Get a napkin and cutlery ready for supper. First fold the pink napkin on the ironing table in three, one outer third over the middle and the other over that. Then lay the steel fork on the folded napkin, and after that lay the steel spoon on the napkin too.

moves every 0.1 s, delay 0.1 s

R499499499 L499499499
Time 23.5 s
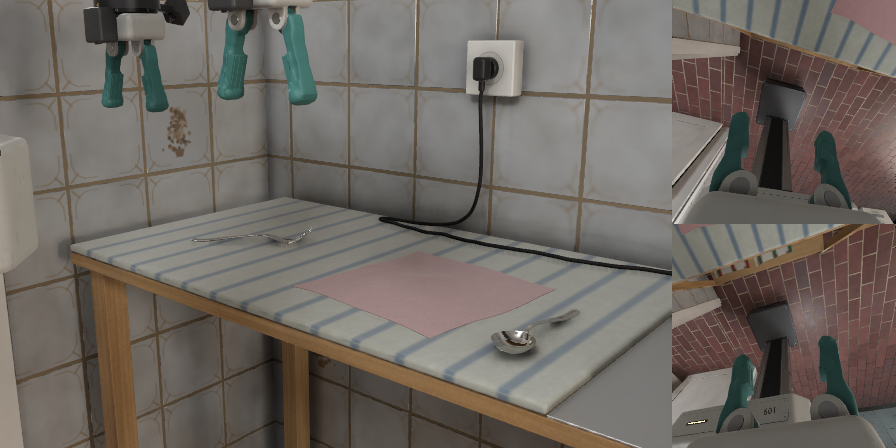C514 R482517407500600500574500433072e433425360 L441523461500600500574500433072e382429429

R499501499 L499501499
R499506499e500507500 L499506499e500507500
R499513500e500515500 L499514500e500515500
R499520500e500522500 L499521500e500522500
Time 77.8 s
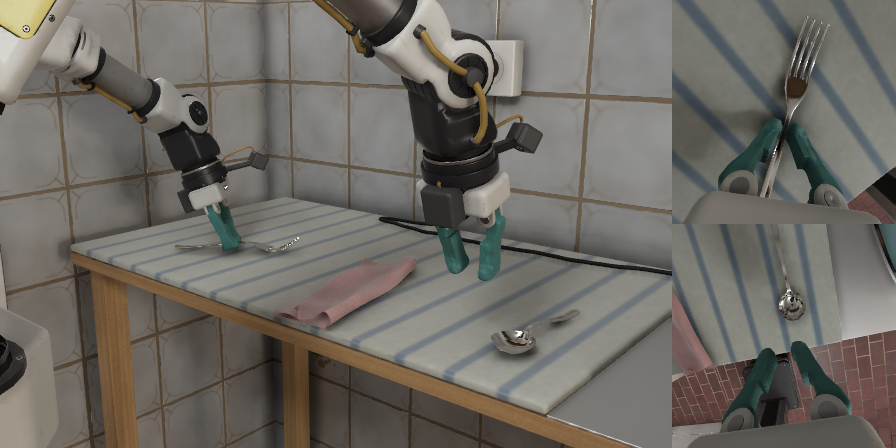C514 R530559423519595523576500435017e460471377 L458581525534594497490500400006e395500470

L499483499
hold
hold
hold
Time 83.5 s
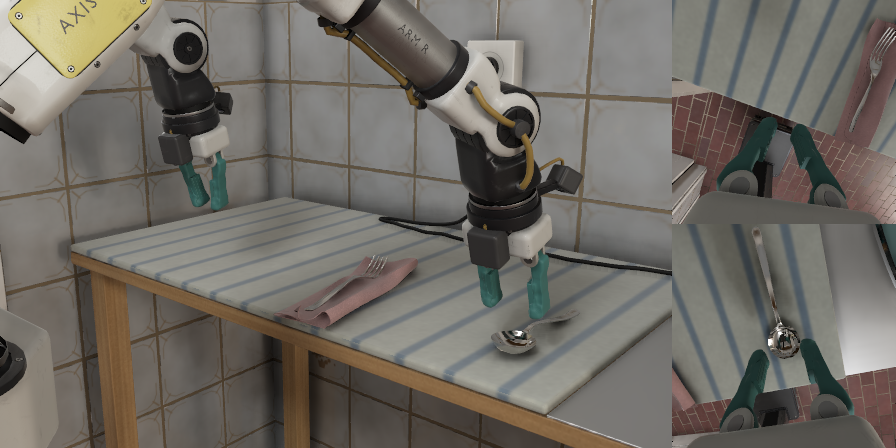C514 R542570428520595522574500433036e471482384 L454555485513597519582500442016e394469428

L470491507498501502500
L478493505
L487496503
L494498501
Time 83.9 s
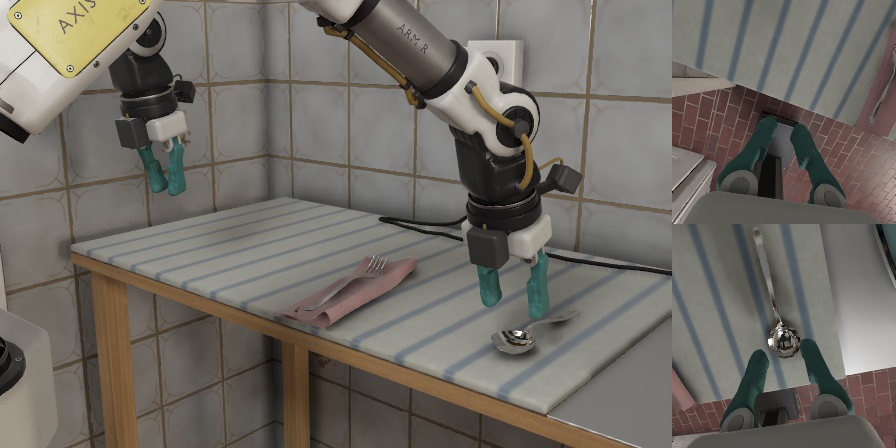C514 R542570428520595522574500433036e471482384 L442552488512598516581500441016e387465428

L498499500
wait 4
R498498500
hold
hold
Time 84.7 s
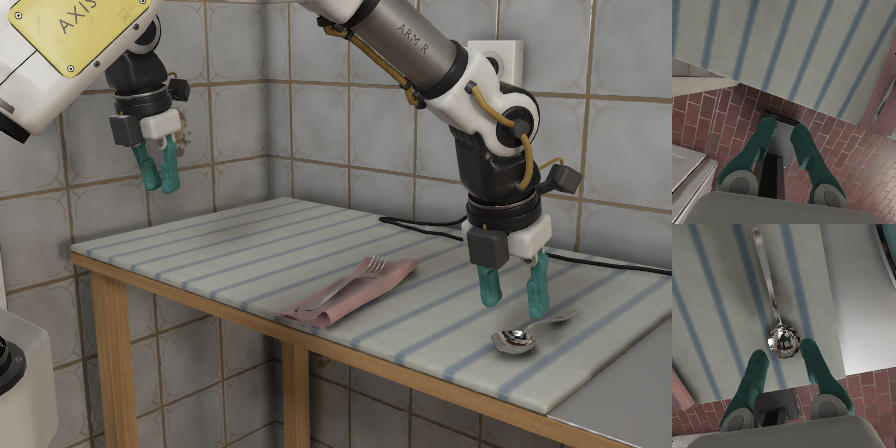C514 R542570428520595522574500433036e471482384 L441551488512598516581500441016e386465428

hold
R508504509500499500492
R515510518
R518517522499498500500
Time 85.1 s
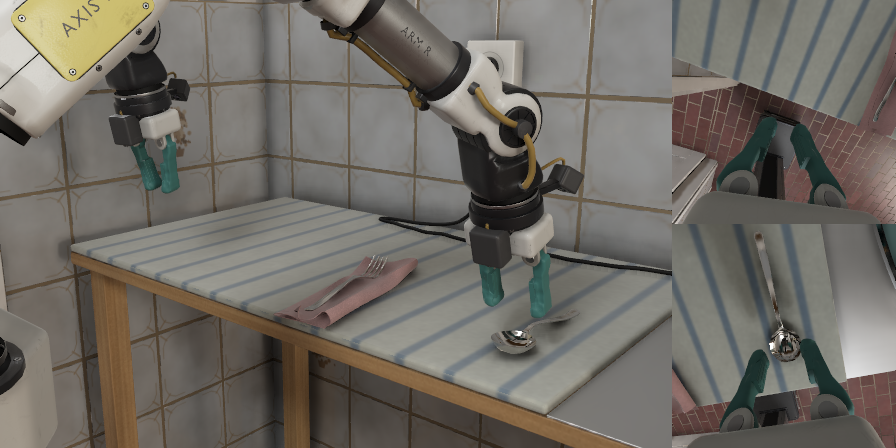C514 R544571430520595522575500434036e472483385 L441551488512598516581500441016e386465428

R515520518
R509518511
R503514504
R499507500
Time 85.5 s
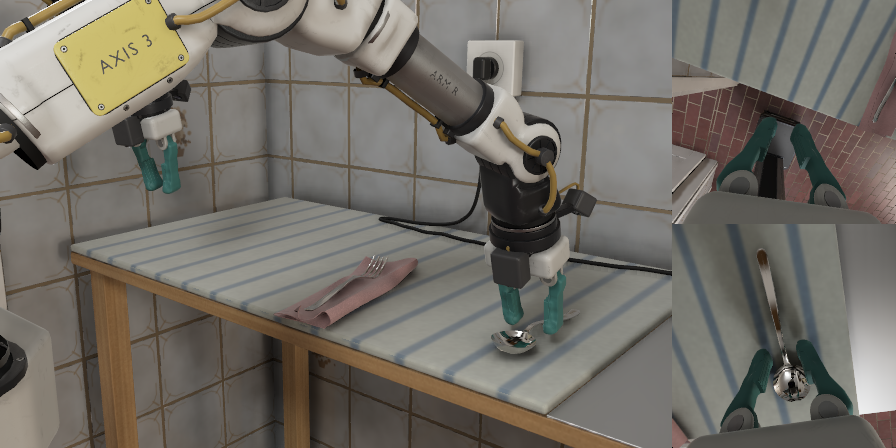C514 R549579436519596521576500435028e478493390 L441551488512598516581500441016e386465428

hold
R499500500
hold
R499499500500500500472
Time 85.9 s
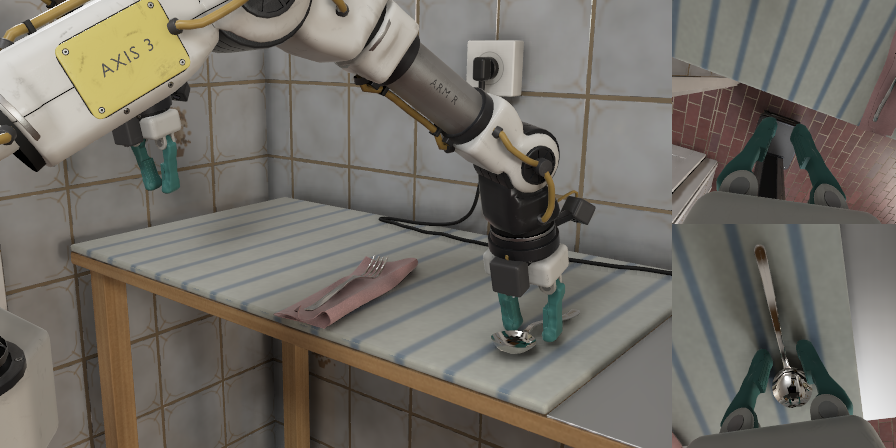C514 R549580436519596522576499435028e478494390 L441551488512598516581500441016e386465428

hold
hold
hold
hold
hold
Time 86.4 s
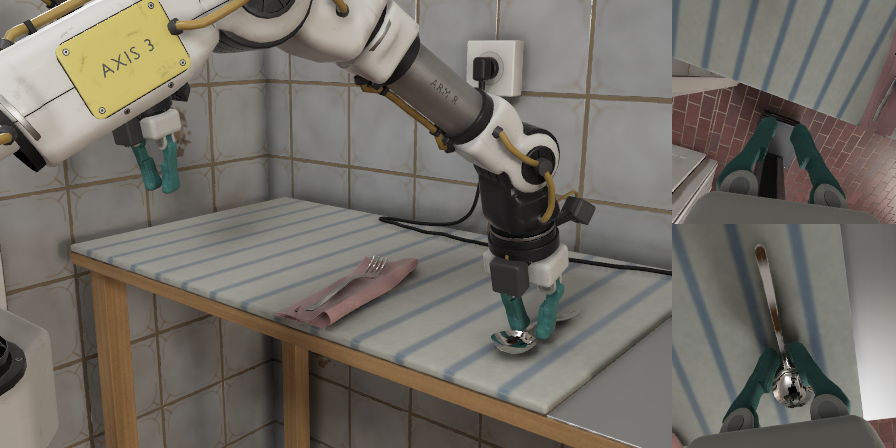C514 R549580436519596522576500435005e478494390 L441551488512598516581500441016e386465428

hold
hold
R499495500
R499489500
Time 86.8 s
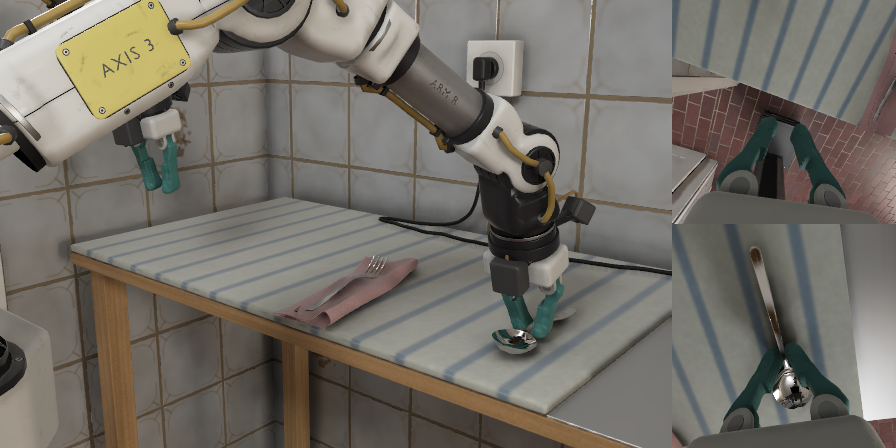C514 R549580436519596522576500435004e478494390 L441551488512598516581500441016e386465428

R499482500
R499479499
R499483499
hold
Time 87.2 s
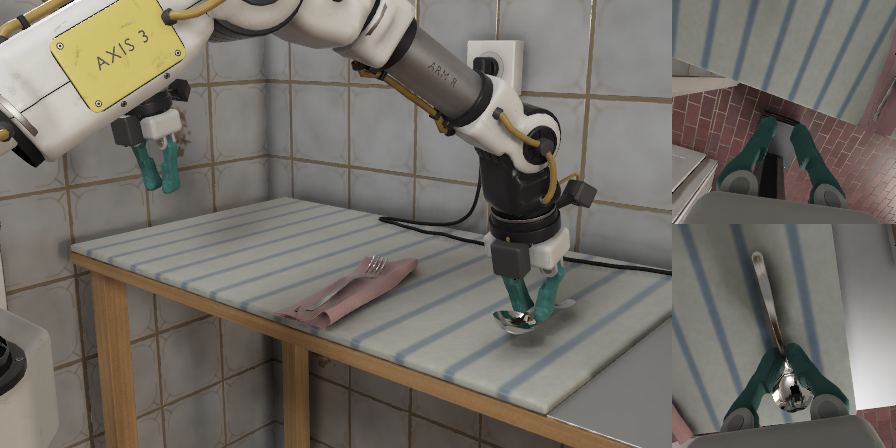C514 R549575437519596522576499435004e477492389 L441551488512598516581500441016e386465428

hold
hold
hold
R490492505501498500500
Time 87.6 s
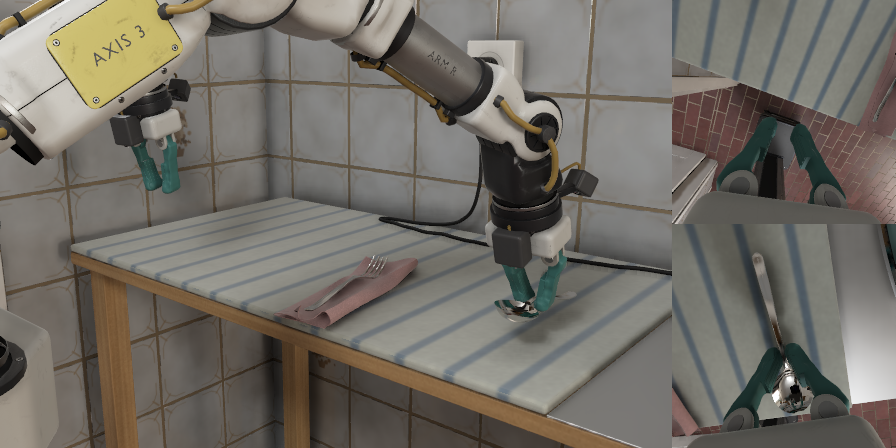C514 R549573436519596522576500435004e477491389 L441551488512598516581500441016e386465428

R481486512501497500500
R472483519500497500500
R466486522500496500500
R460491527500495500500
